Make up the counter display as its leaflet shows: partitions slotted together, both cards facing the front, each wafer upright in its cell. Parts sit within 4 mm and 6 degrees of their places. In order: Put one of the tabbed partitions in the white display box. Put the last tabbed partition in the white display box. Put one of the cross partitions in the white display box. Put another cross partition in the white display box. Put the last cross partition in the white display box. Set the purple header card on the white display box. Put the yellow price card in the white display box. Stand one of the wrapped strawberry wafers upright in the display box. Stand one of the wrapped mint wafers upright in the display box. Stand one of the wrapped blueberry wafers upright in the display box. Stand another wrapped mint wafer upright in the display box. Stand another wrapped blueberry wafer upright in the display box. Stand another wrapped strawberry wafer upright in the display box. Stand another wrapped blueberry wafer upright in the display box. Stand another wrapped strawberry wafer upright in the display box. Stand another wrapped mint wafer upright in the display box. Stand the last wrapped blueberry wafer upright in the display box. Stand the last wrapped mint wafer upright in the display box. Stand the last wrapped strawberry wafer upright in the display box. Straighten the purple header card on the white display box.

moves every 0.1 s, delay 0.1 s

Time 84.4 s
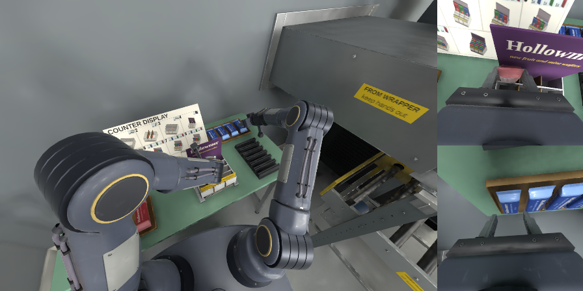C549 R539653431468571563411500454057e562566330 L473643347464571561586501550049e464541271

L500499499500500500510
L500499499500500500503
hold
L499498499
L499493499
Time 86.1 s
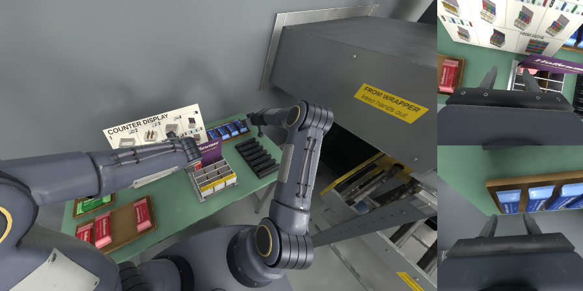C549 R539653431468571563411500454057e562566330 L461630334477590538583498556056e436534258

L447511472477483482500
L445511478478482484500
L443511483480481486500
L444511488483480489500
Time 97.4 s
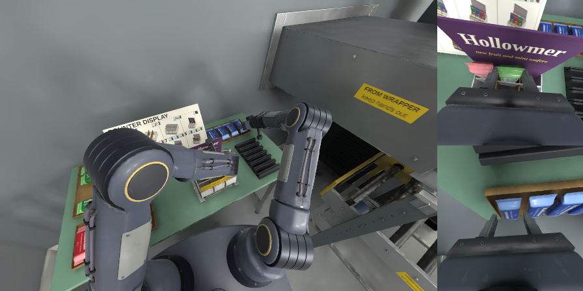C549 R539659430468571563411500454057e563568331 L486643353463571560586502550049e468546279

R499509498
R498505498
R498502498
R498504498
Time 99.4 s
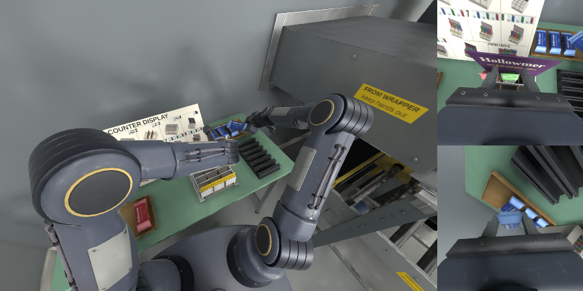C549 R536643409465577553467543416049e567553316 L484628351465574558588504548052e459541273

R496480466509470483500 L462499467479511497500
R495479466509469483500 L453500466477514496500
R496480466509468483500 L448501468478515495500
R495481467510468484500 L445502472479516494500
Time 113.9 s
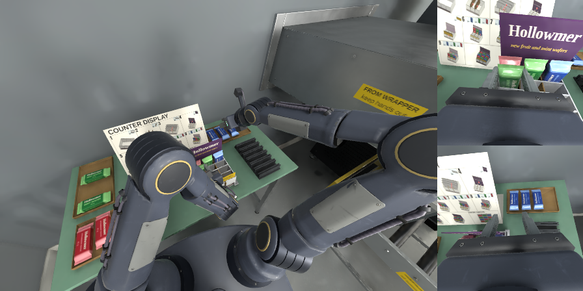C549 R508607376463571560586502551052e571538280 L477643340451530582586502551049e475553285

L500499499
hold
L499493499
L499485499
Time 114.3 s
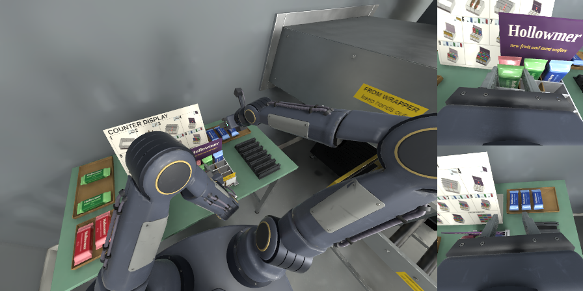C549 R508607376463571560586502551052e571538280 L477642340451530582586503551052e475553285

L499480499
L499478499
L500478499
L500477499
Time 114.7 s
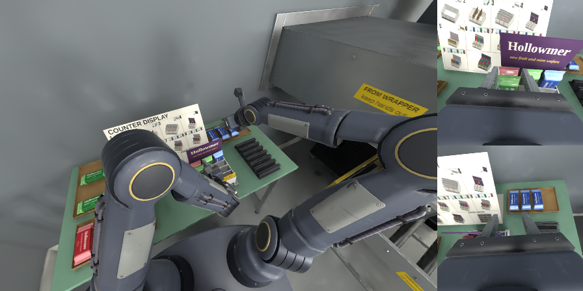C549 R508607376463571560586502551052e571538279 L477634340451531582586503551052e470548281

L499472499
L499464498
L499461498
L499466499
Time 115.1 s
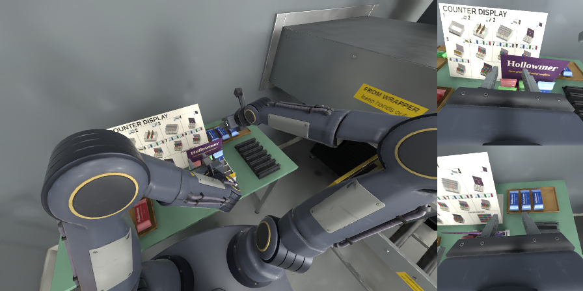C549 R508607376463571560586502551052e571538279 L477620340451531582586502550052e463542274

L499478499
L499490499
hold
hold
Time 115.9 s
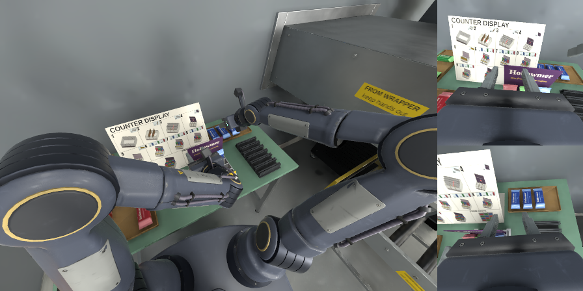C549 R508608375463571560586502551052e571538279 L476613339451531582586503551052e457538268

B454521513
B451522513
B454521512
B463517510
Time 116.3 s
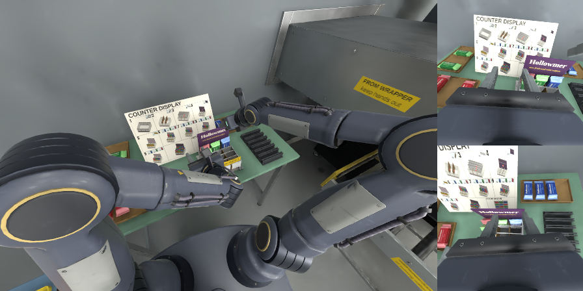C549 R508607376463571560586501551052e571538282 L477612340451530582586502551052e457538272

B474511507
B489505503
hold
hold
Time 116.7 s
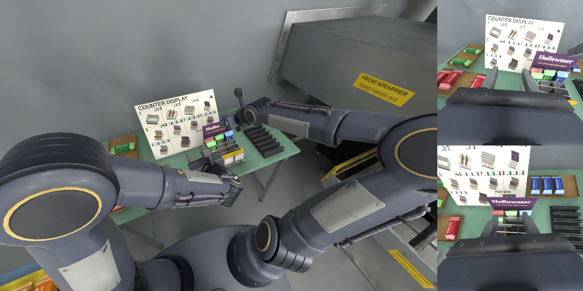C549 R509607376463571560586501551052e571538281 L477612340451530582586502551052e457538269

hold
hold
R503501505498505504504 L492506496496504506504
R506504514494512509500 L484514495491508512500
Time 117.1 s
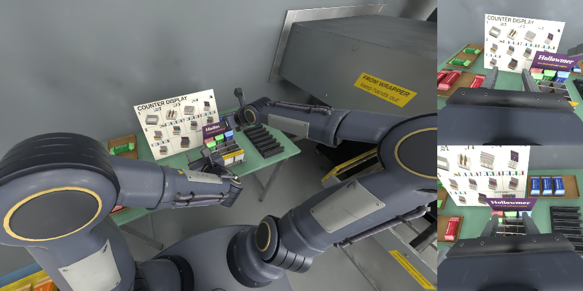C549 R509607376463571560587502550052e571538280 L476613340451530582587504550052e457538268

R509507523491518515500 L480517496486513518500
R511509528489522519500 L480517495484517523500
R513510531488524520500 L481517495483518525500
R513511531488525521500 L484516495483519526500
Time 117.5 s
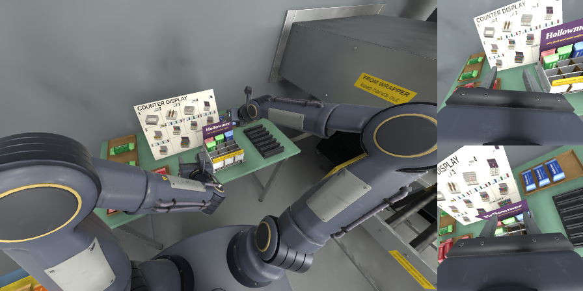C549 R513611387464571560593530521056e572540288 L468621338459535585588539526056e452537268

R513512531487526522500 L485514495483519526500
R512512530487526522500 L486513495484518527500
R510513529488525521500 L487512496484518527500
R509514527488525520500 L487512496485518527500
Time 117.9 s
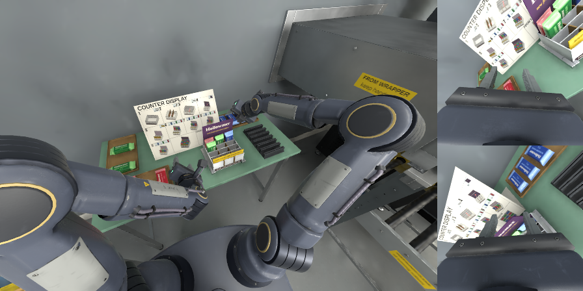C549 R519617402463571560577559477056e572545299 L462627337468542585566574489056e446536266

R507516526488525520500 L487511495485518527500
R506517526488526521500 L486511495485518527500
R505517525488526521500 L487511496485519527500
R505518525488526521500 L486512495485519528500
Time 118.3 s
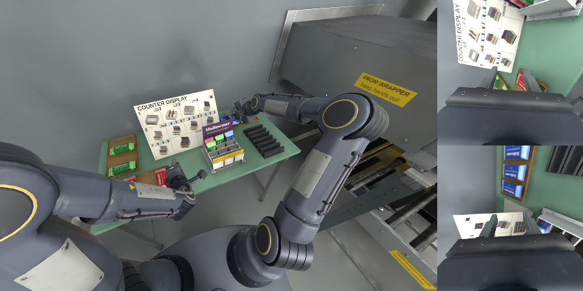C549 R522625414464571560540570441056e569550310 L456633335473549583524587456056e441536264

R504518524489526521500 L486512495486519527500
R504519525489527521500 L486513495486519527500
R503520525489527521500 L484513494485519528500e501500499
R504520524489526521500 L483514494485520527500e501500499
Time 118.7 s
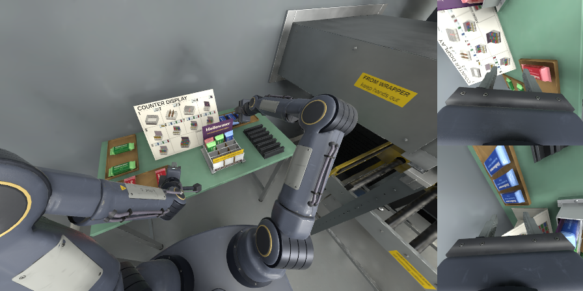C549 R524633425466571562489562422056e565556320 L450638334475556579473574439056e439536263

R503520523489526521500 L483514494485520526500
R503520524489527521500 L482515494484520526500
R502520524490526520500 L480516494484520525500
R503520523490526520500e489524520 L479517494484520524500
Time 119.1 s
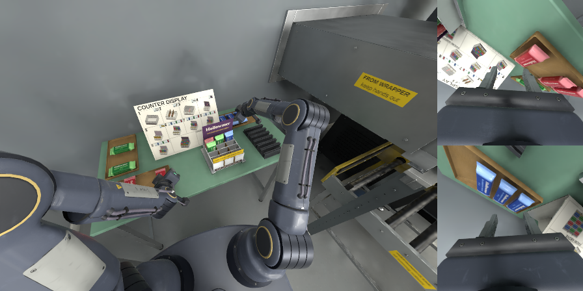C549 R526643437468571562441537428056e559565330 L442645331474564572430539440056e439536263

R503518521491524519500e490524518 L481516493486518521500
R503516519492521518500 L483514494488514517500
R501511514495516513500 L487510495492509511500
R501507508497510508500 L492505497495506506500
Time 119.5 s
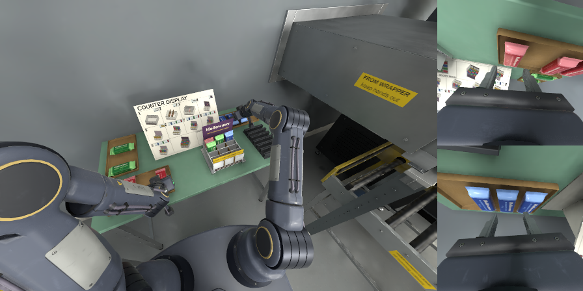C549 R527650445469571563415510448056e554575338 L435652329472570566411507454056e440537267

R500503504498506504500 L496502498
R501502502499504503500
R499500501
R500499500500501500500
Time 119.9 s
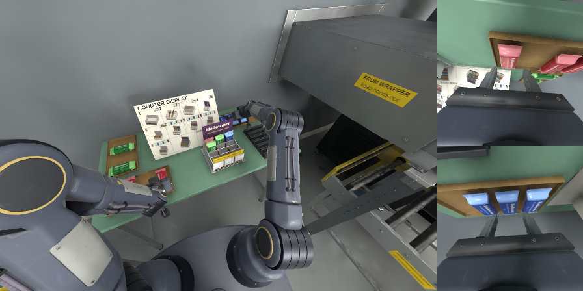C549 R527653448470571564409500458056e552578340 L433653329472571564409500459056e440537268

hold
hold
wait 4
R501499499
hold
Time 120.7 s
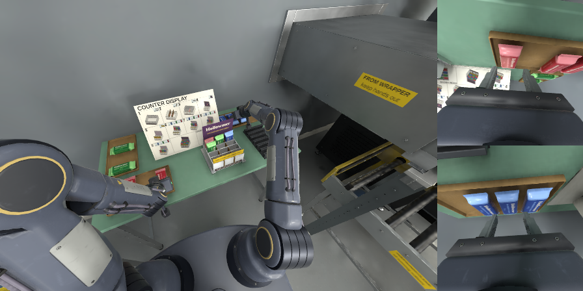C549 R527653448471571564409500458056e551578340 L433653329471571564409501459056e440537268

L500499499500500501500
hold
hold
R499507499
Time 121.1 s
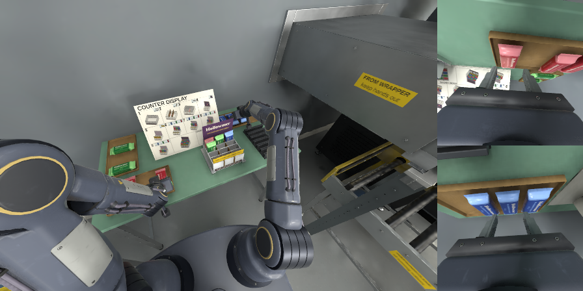C549 R528653449471571564409500458056e552578340 L433653329471571564409500459056e440537268

R500516500
R500520500
R499520499501500501500
R500517499
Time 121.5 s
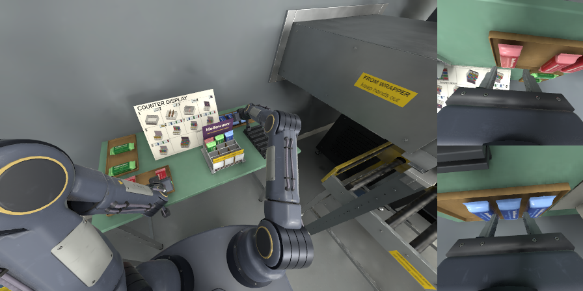C549 R527659449471571564409500458056e552582341 L433653329471571564409500459056e440537268

R501514499500500500486
R500507499
hold
hold
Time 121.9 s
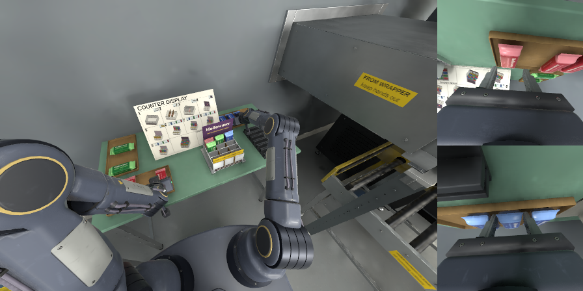C549 R528666449470571564409500458056e553586343 L433653329471571564409500459056e440537268

hold
hold
R499496499
R499483499500500500490
R500470498501499499500
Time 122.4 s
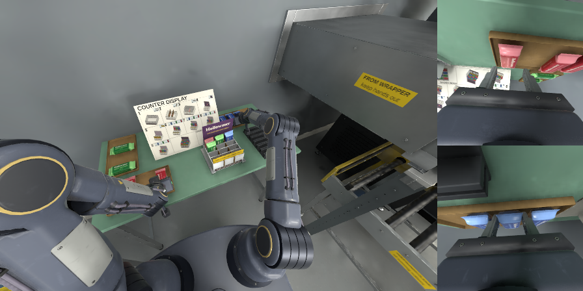C549 R527665449470571564409500458049e553585343 L433653329471571564409500459056e440537268

R500467493503495496500
R499471487504490492500
R500467480506483486500
R500460474508478482500
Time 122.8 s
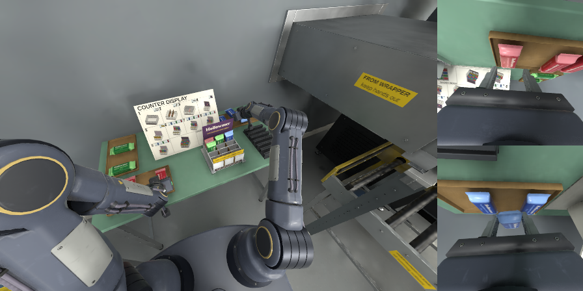C549 R528651445470570564415510449049e554576338 L433653329471571564409500459056e440537268

R500454470509476480500
R500451468510475479500
R501450468510475479500
R501450468510474479500e516472466
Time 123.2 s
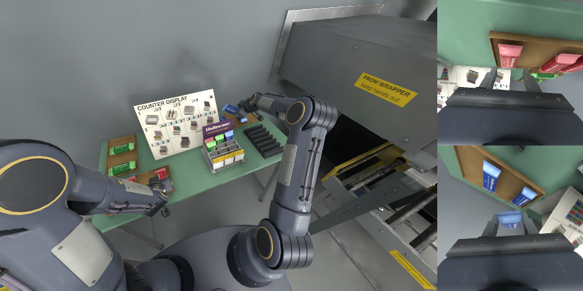C549 R528631433468571563446542427049e559560326 L433653329471571564409500459056e440537268

R501449467510474479500
R501450467510475480500
R499452466511475480500
R498455466511475479500
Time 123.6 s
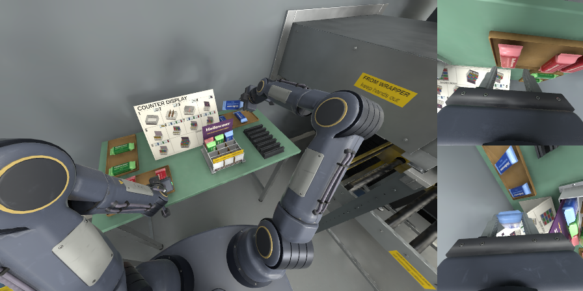C549 R528612420467571562487562422049e565548310 L433653329471571564409500459056e440537268

R495461467511475479500
R493468468511475479500
R491478470512475479500
R488485471512475479500
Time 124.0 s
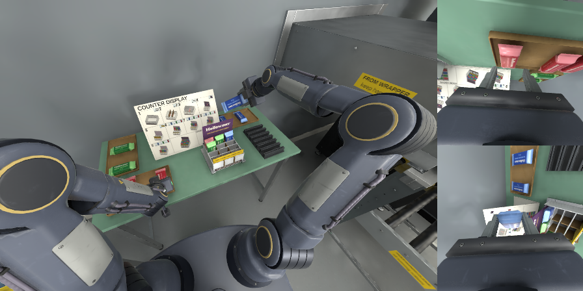C549 R526594404466571561542570442049e568541295 L433653329471571564409500459056e440537268

R486494473512476478500
R484502475512476479500
R482509476511476479500
R482513478511476479500
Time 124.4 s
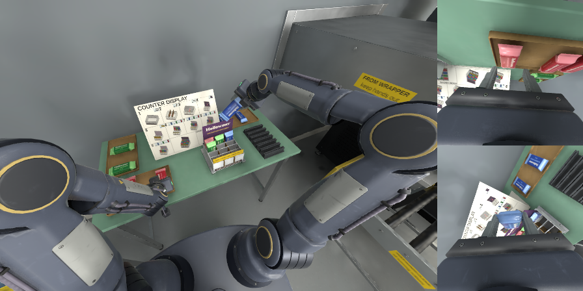C549 R521593394467571562576559473049e569539286 L433653329471571564409500459056e440537269

R481516478511476479500
R481518479511477479500
R482520481511478480500
R483519484510480482500
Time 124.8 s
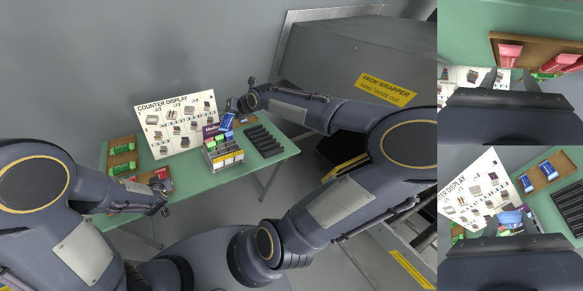C549 R512601384468571562594528517049e569538283 L433653329471571564409500459056e440537269

R488514488507486487500
R492508492504492492500
R495505494502495495500
R497503496502496497500
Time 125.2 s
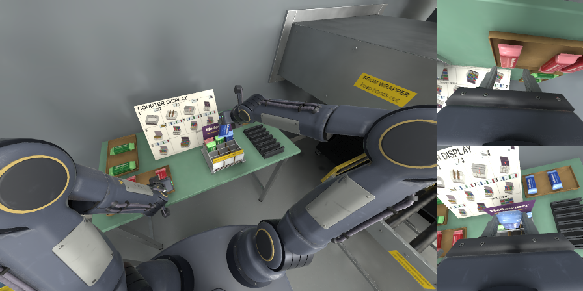C549 R507607380468571563593510536049e568538283 L433653329471571564409500459056e440537269

hold
R500500498
hold
hold
hold
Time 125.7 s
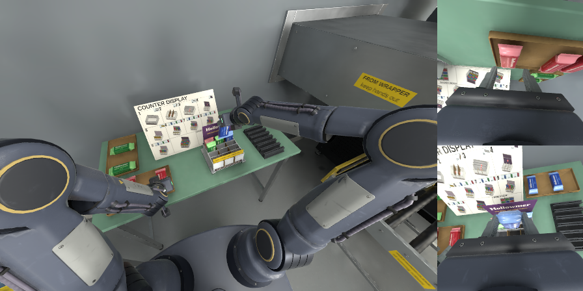C549 R506608380468571563592507539049e568538283 L433653329471571564409500459056e440537269

R499508501
R498518503
R498523503 L500500499
R498522503
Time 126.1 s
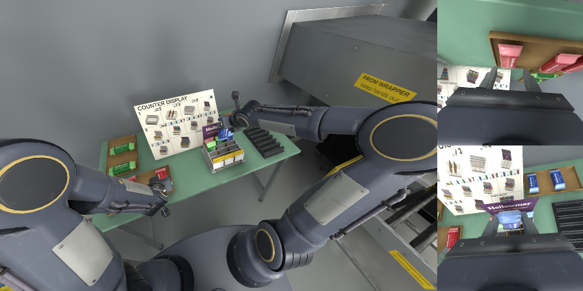C549 R506613381468571563592507539049e567538286 L433653329471571564409500459056e440537269

R499519502
R499514501
R499508500
R499502499
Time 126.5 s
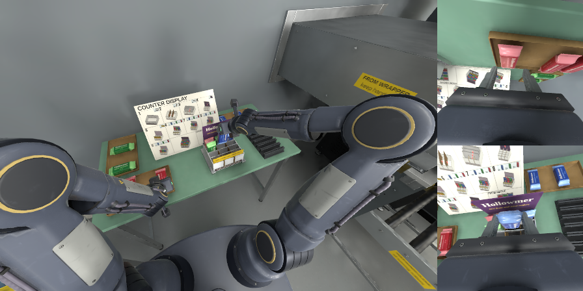C549 R505621382468571563592507539049e565539291 L433653329471571564409500459056e440537269

hold
hold
hold
R500507499
R500514499500499500500
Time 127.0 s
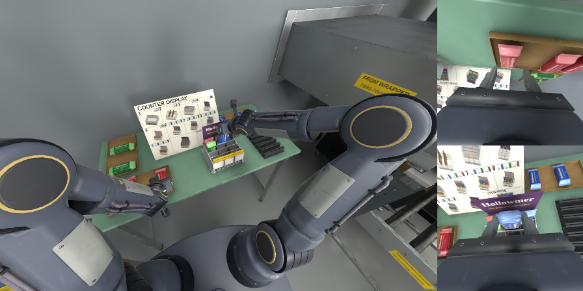C549 R505622382468571563592507539049e565539292 L433653329471571564409500459056e440537269

R500516499
R500517499e492502509
R500519499e487501510
R499518499501500499500e482500509
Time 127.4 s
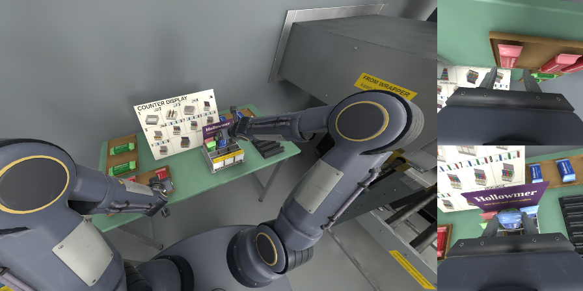C549 R505630382467571562591507540049e562540295 L433653329471571564409500459056e440537269

R498517498501499499500e487501510
R499515498501498499500e501506513
R500515498501498498500e509510516
R499515498501498498500
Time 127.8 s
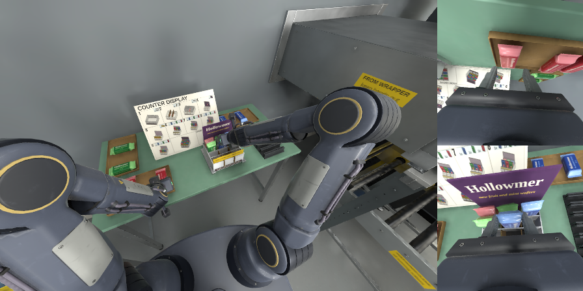C549 R505638382467571563591505542049e558541300 L433653329471571564409500459056e440537269

R498513498501498499500
R499509499501498499500
R500505499
hold
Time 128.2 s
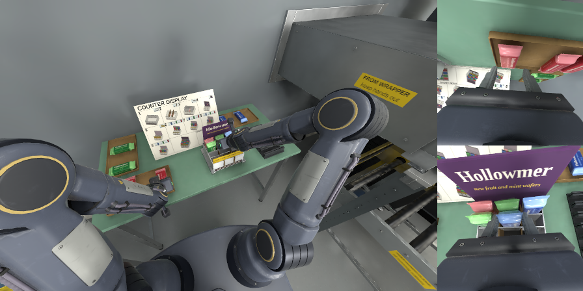C549 R505643382467571563589502545049e562545306 L433653329471571564409500459056e440537268

hold
L501506500
L502513500
L502517500
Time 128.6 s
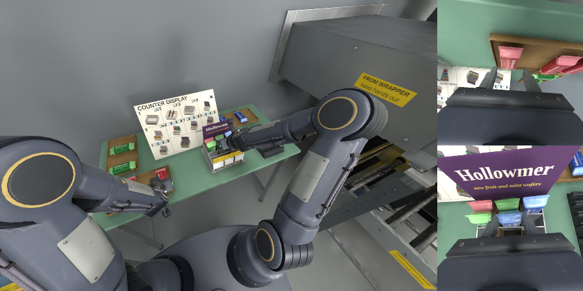C549 R504643382467571563589502545049e562545307 L433655329471571564409500459056e441538270

L502518500
L500514500501500499500
L499510499
L496505496500500500500
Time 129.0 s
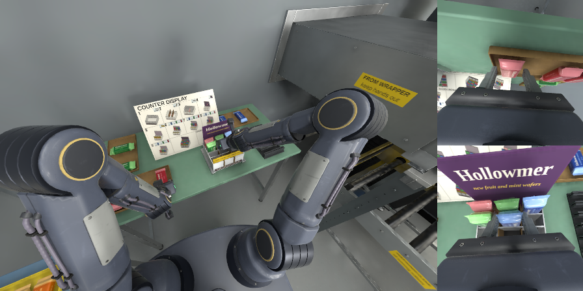C549 R504643382467571563589502545049e562545306 L434662330471571565409501459056e442543280

L493501495
L492500495
L493501496e497501501
L495505498
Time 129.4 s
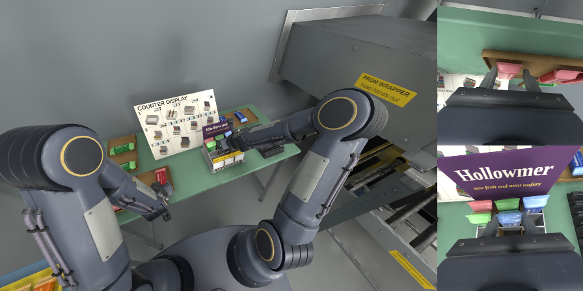C549 R505643382467571563589502545049e562545307 L431663328471571565409500459056e440544282

R500499499500500500510 L498509499500500500486
R499499499500500500503 L499507499
R499499499
hold
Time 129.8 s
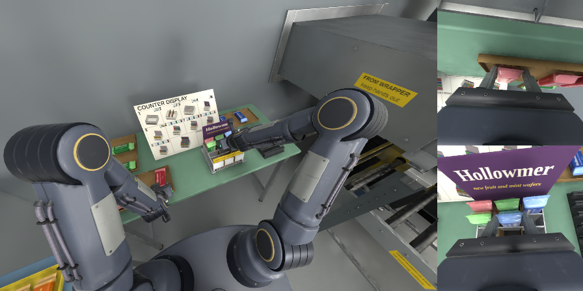C549 R504643382467571562589502545050e562545306 L430666328471571565409501459056e439547285

hold
hold
L500497500
R500499499 L500484500
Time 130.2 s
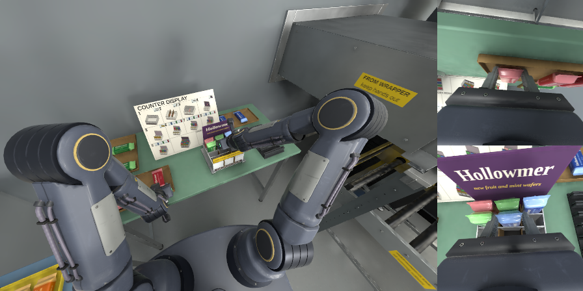C549 R504643382467571562589502545052e562545307 L430666328471571565409500459049e440547286

R501497499 L501471500500499500490
R501489498 L506473502502496496500
R500482499 L513480506505492492500
R499481500 L521480513508486488500
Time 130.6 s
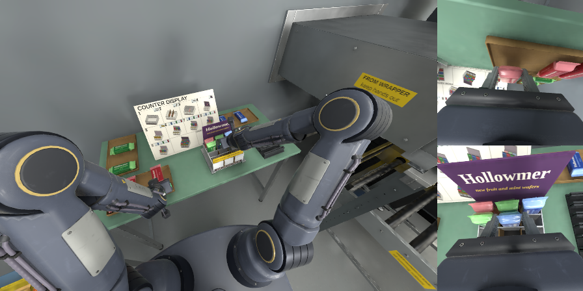C549 R505640382467571562589502545052e561544305 L432656329471571565411505455049e439540273

R499483500e479487481 L529476519511480483500
R500484500e489492486 L535472521513478480500e516494487
R500486499e506498493 L535471522513478479500e514495489
R502487499e516501496 L537470523513478478500
